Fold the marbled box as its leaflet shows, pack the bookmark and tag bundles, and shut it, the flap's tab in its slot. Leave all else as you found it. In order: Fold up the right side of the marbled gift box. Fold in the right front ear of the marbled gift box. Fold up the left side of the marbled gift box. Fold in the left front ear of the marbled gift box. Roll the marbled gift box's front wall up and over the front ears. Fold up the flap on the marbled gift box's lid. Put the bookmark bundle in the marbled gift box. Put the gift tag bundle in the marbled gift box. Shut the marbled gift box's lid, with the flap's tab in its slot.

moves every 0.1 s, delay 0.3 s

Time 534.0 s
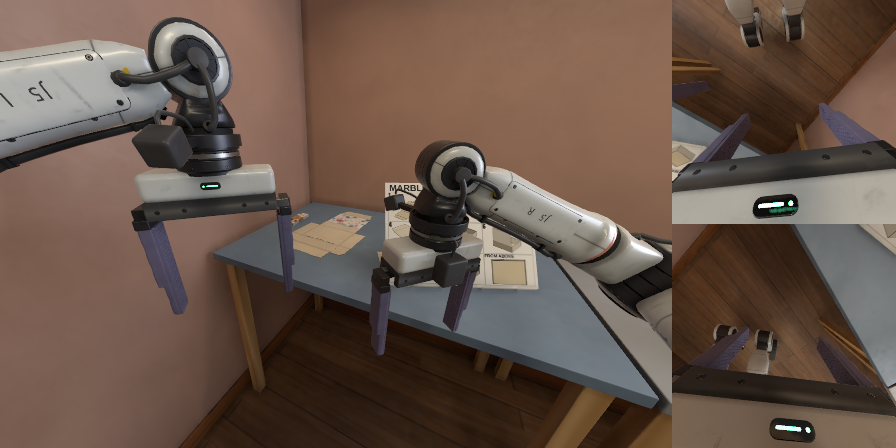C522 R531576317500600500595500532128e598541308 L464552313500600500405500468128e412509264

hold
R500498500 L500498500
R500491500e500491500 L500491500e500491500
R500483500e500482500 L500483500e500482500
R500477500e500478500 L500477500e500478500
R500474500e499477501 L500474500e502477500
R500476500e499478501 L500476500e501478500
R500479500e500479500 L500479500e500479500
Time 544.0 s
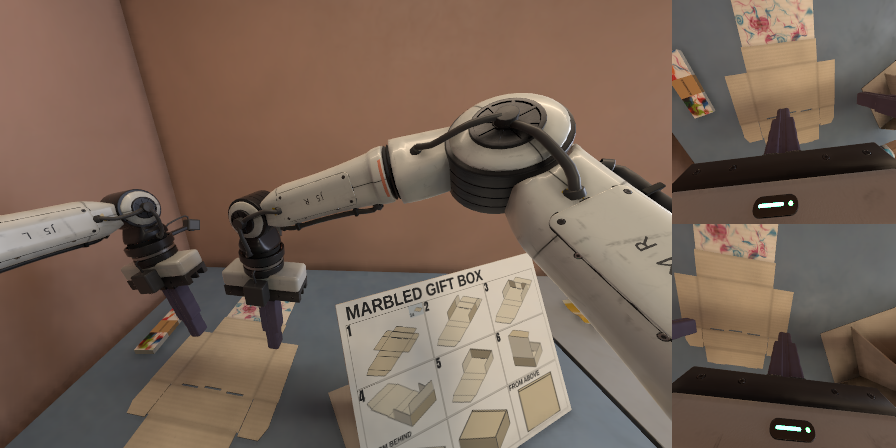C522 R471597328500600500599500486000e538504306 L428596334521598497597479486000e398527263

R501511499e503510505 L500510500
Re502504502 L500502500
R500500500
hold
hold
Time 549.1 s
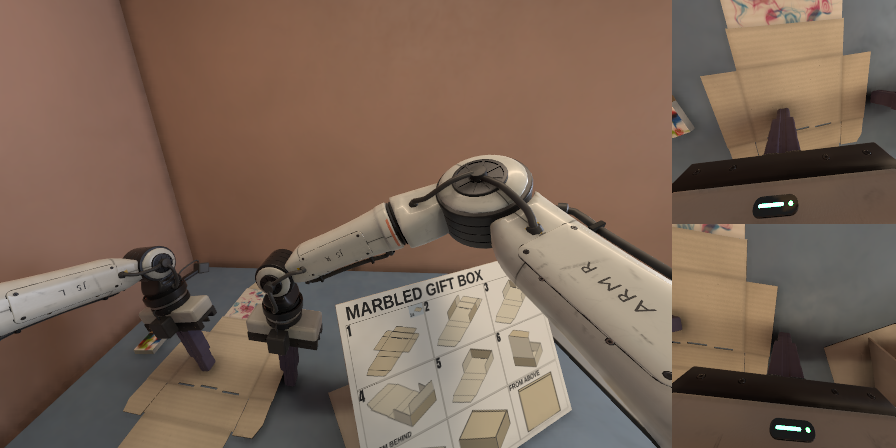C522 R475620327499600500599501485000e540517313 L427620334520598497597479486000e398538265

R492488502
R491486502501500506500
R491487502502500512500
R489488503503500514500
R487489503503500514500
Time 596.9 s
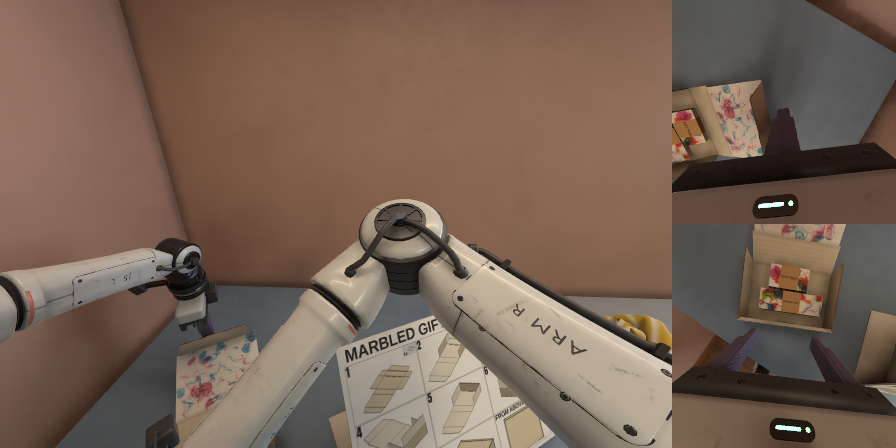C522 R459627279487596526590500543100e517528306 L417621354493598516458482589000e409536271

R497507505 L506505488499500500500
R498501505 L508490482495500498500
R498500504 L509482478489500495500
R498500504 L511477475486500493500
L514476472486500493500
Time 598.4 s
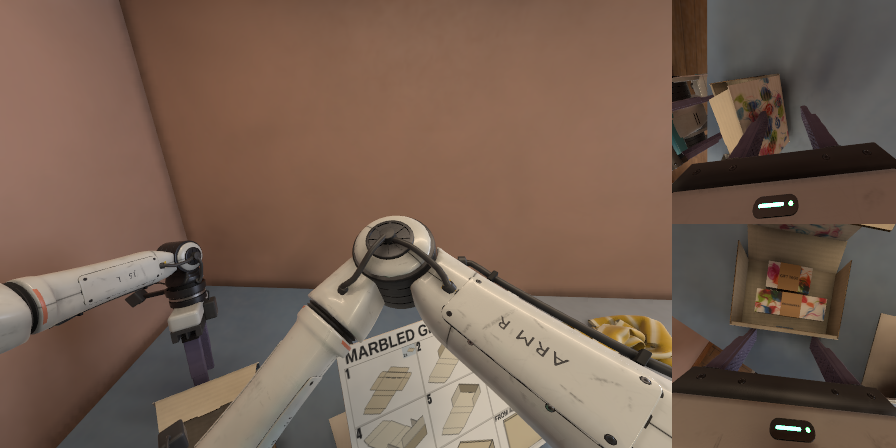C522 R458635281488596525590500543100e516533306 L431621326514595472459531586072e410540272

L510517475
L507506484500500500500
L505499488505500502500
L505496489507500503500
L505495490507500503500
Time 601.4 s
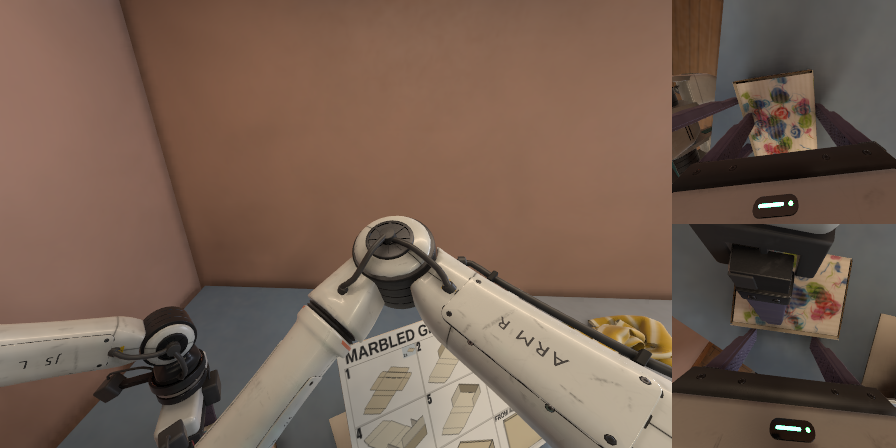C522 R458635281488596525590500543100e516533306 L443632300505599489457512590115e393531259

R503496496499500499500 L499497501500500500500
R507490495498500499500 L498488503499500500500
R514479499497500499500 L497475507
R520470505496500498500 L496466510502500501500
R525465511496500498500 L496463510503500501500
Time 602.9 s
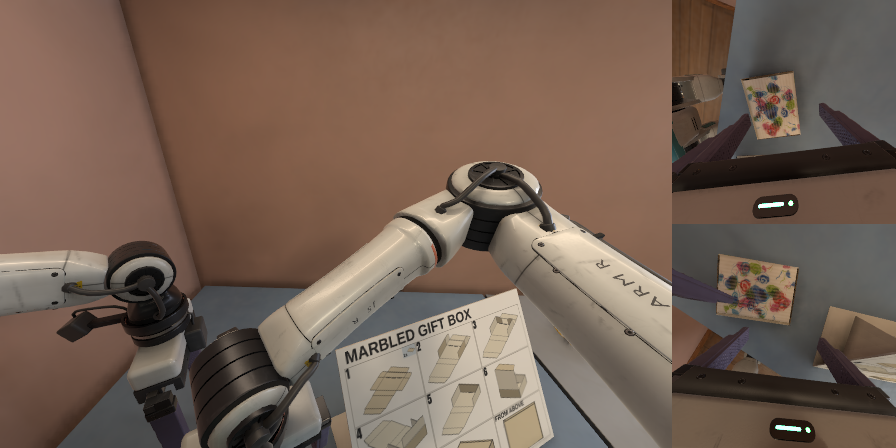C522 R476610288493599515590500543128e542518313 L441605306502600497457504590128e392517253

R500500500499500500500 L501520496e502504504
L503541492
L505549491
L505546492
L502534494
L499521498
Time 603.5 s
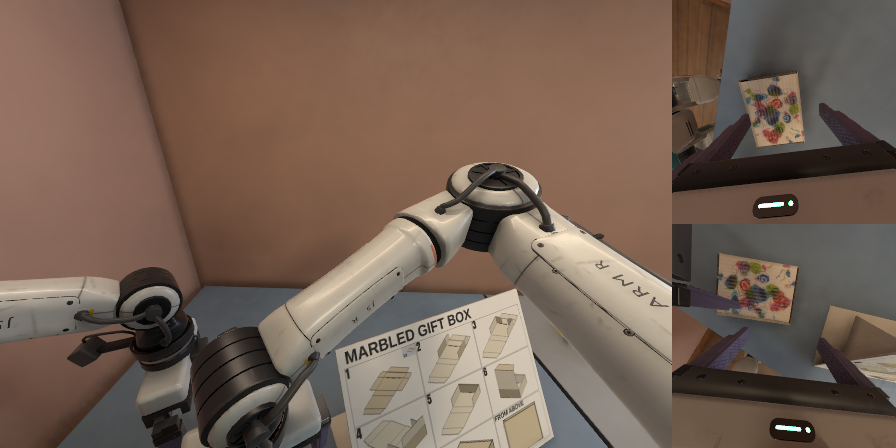C522 R476611288493599514590500543128e542519313 L442617303502600496457504590128e392520255

L499512500
L500509500
L500507500
L500508500
L500508500
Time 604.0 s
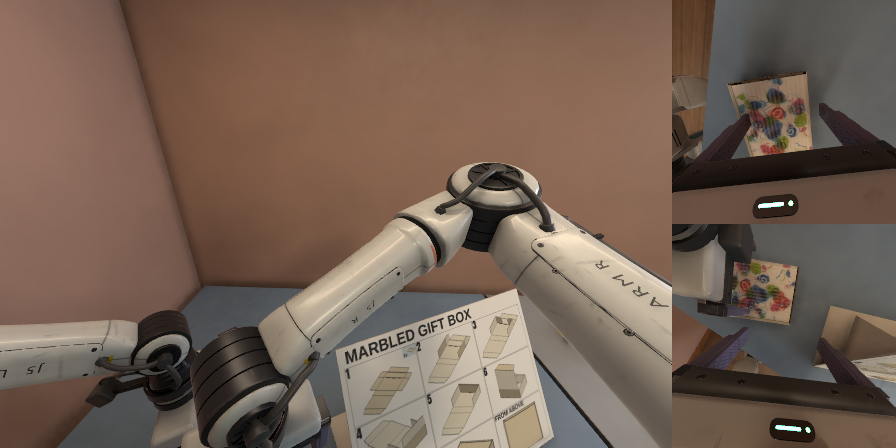C522 R476611288493599514590500543128e542519313 L442631302502600497457504590128e393528258

hold
hold
L500498499
L500487499
L499471501
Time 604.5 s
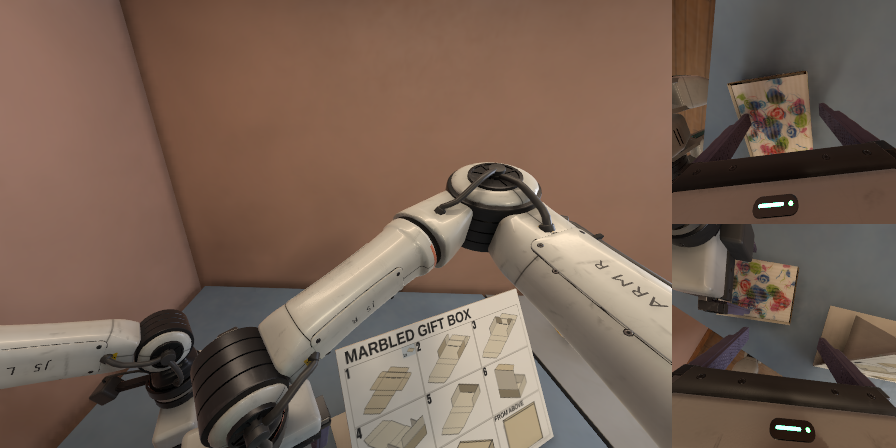C522 R476611288493599514590500543128e542519314 L442632302503600495457506590128e393529259

L499460502
L498456504
L498457506
L498467506
L497479504
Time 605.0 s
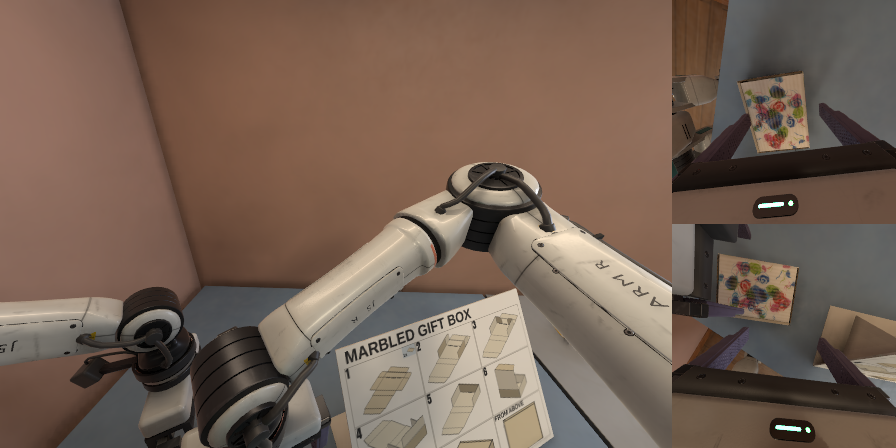C522 R476610288493599514590500543128e542519314 L442618302502600497457504590128e391523256

L498489503
L499496502
hold
hold
hold
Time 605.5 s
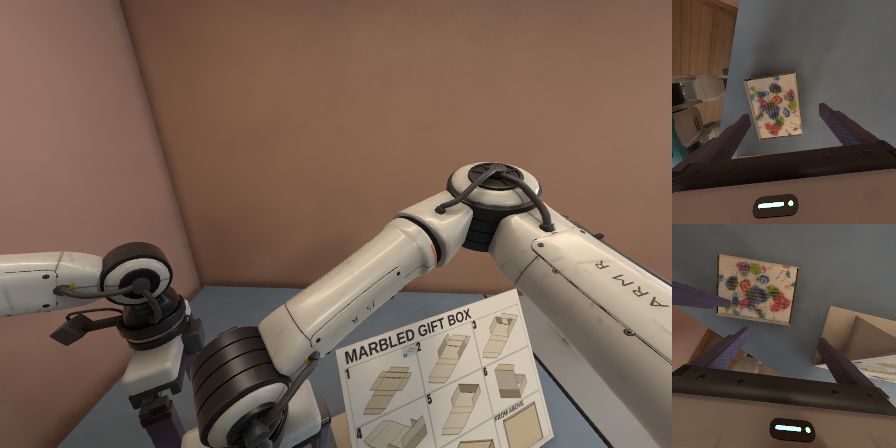C522 R476611288493599514590500543128e542519313 L441605304502600497457504590128e391516252

hold
hold
hold
hold
hold
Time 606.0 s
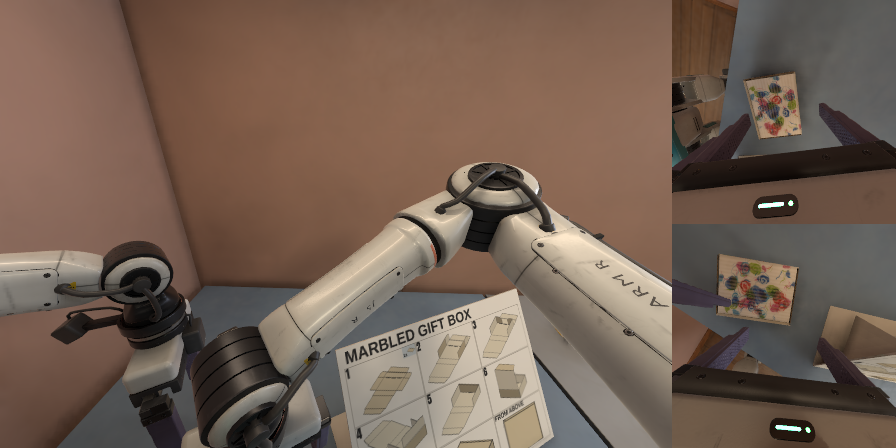C522 R476611288493599514590500543128e542519313 L441605304502600497457504590128e391516252

hold
hold
hold
hold
hold
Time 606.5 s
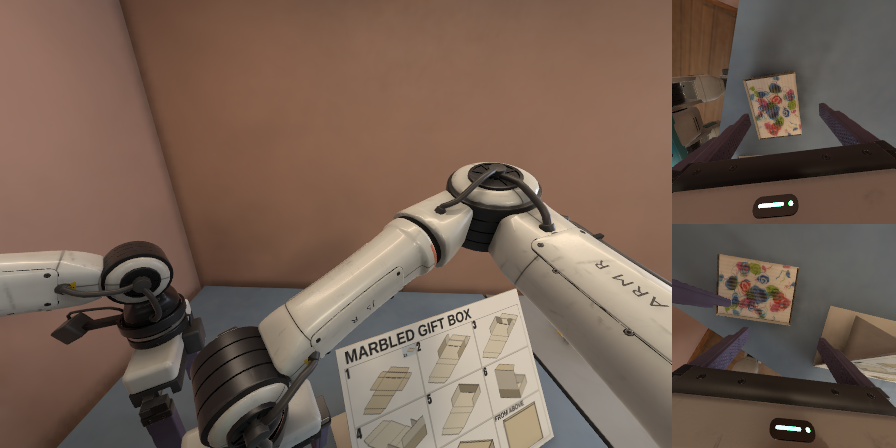C522 R476611288493599514590500543128e542519313 L441605304502600497457504590128e391516252

done
